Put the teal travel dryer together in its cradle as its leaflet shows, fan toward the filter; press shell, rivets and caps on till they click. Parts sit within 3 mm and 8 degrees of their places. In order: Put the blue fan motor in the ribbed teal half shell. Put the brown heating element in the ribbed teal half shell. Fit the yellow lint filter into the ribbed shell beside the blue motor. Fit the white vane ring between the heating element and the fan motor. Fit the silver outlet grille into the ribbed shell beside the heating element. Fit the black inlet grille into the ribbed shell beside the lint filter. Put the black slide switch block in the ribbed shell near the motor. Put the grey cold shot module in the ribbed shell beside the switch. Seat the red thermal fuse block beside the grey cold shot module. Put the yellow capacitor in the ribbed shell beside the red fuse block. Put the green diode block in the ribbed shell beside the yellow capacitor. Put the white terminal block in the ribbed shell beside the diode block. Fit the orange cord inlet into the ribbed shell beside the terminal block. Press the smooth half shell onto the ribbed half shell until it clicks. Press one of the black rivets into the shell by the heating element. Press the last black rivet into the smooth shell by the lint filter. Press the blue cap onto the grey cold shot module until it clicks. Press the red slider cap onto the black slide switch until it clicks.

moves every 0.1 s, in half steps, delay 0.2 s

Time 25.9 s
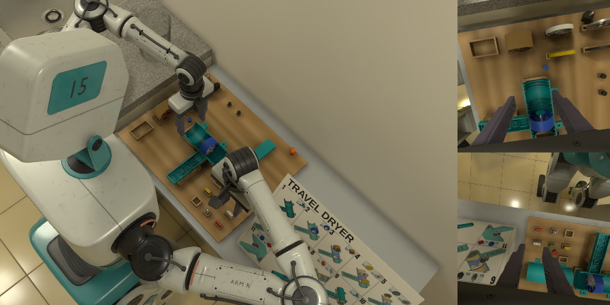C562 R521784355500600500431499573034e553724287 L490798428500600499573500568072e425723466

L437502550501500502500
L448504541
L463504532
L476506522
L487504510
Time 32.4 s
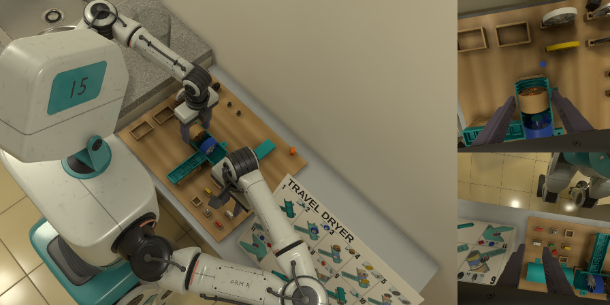C562 R521784355500600500431500573034e552723287 L496809426499600499573501568072e432729463

L500462507
L496454528e481476507
L493460554e470476512
L492478575e464488515
L491492585
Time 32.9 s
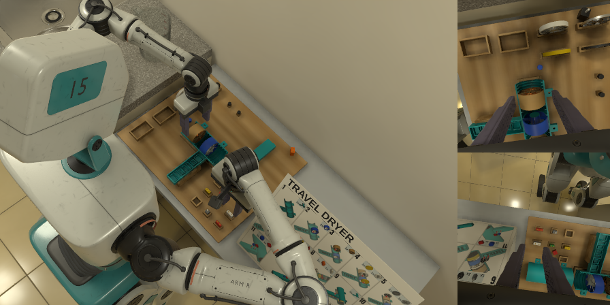C562 R521783355500600500431499573034e552723287 L495800430500600499573501568072e429726464

L491500581502500499500
L492502568
L496504551
L498506534
L498504515
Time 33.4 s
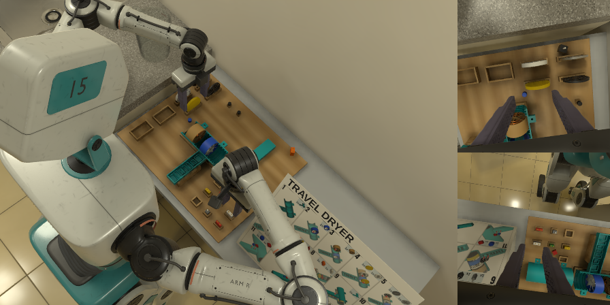C562 R521783355500600500431500573034e552723287 L493799450500600499573500568072e420726468

hold
hold
hold
hold
L500516500
L500532500
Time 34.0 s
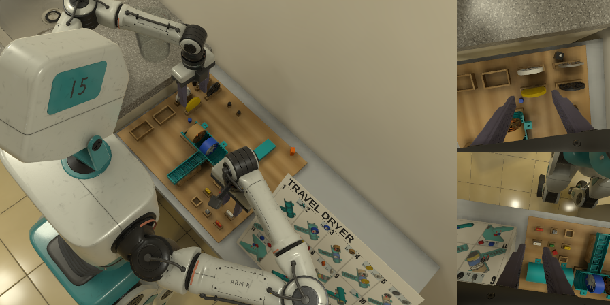C562 R521784355500600500431500573034e552723287 L492799453500600500573500568072e419726468

L500538500
L500534500
L500526500
L500520500
L500510500
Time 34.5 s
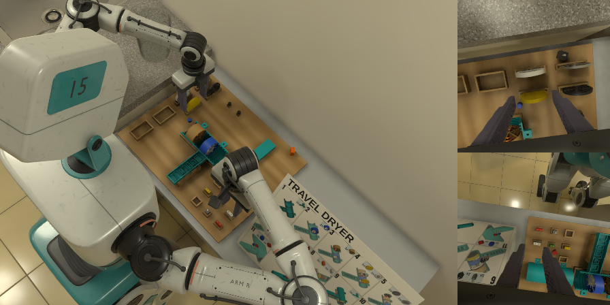C562 R521784355500600500431500573034e552723287 L492808453500600500573500568072e419730468

L500504500
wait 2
L500500500500500500460
L500500500500500500460
L500500500500500500460
hold
L500500500500500500460
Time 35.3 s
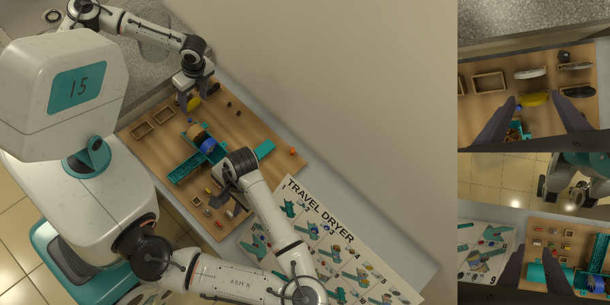C562 R521784355500600500431500573034e552723287 L492810454500600500573500568072e419731469

L500500500500500500490
L500500500500500500490
L500500500500500500490
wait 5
L500478500e503482498
L501452497
L504430491
L510422478
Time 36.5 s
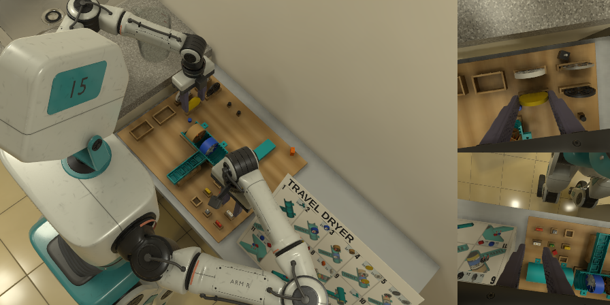C562 R521784355500600500431500573034e552723287 L492808454500600500573500568057e419730468

L521438450
L533462424e553474475
L538482409e561482470
L540494405498500501500e564490466
L539500403e565492460
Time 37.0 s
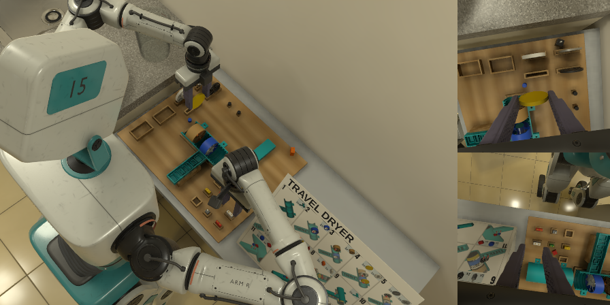C562 R521783355500600500431500573034e552723287 L497791443500600500573500568057e425722465

L540502405
L539512406
L537524414
L523546446
L511562479
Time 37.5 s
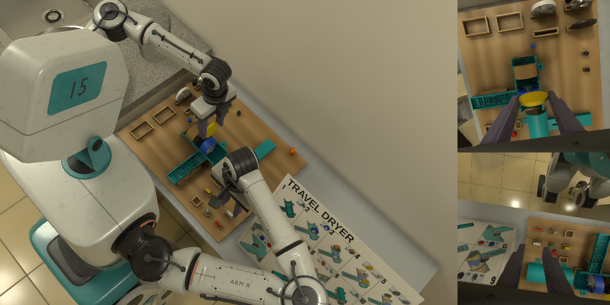C562 R521784355500600500431500573034e552723287 L508792417499600500573501568057e443720454

L502556496
L498540501e503514501
L498520501500500500500
hold
hold
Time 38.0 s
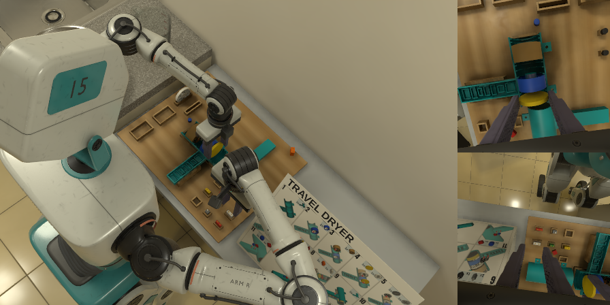C562 R521783356500600500431500573034e552723287 L511805409499600499573501568057e449727450

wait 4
L500502500
L500504500
L500506500
L500508500
L500510500
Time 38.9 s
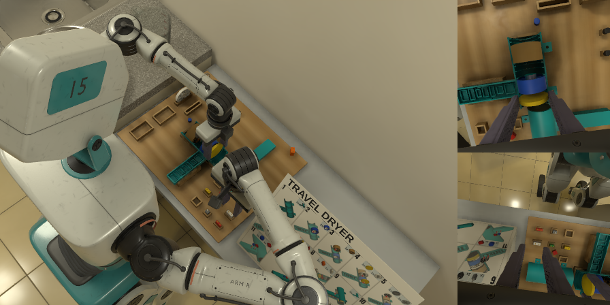C562 R521784355500600500431500573034e552723287 L511806409499600499573501568057e449727450

L500512500
L500512500
L500508500
hold
hold
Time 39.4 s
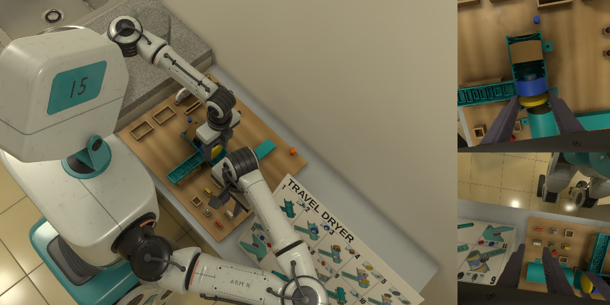C562 R521784355500600500431500573034e552723287 L511808409499600499573501568057e449729450

L500500500500500500515
hold
hold
hold
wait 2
L500494500
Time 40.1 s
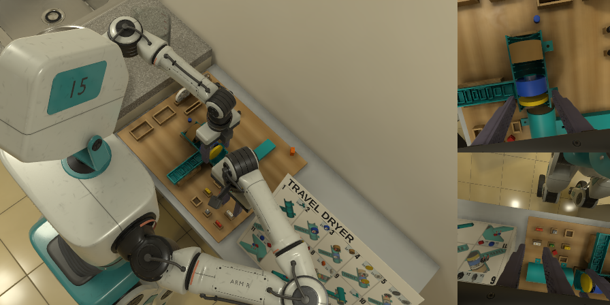C562 R521784355500600500431500573034e552723287 L511809409499600499573501568072e449729450

L498472501
L495454510
L481454538
L466466567
L457482587e435486547
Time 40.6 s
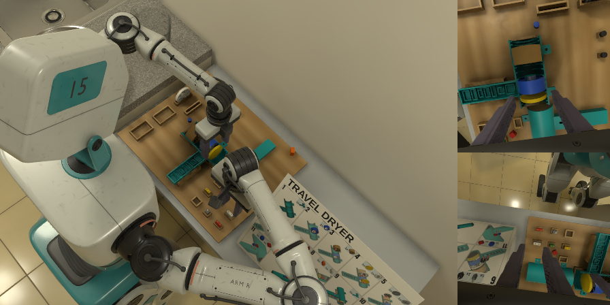C562 R521784355500600500431499573034e552723287 L510802411499600499573501568072e448726451

L452494595e426490548
L451500596
L449502597
L449502597503500501500
L452500595
